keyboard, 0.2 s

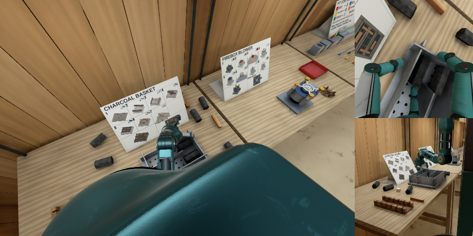R 20 763 333, 43 87 24, 49 0 -87, 94, tips 0 -35 152, 56 32 153, -57 33 152. Base. Camera 850, 0 86 52, 100 0 0

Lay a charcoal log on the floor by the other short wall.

> a1 r14 s1 x1
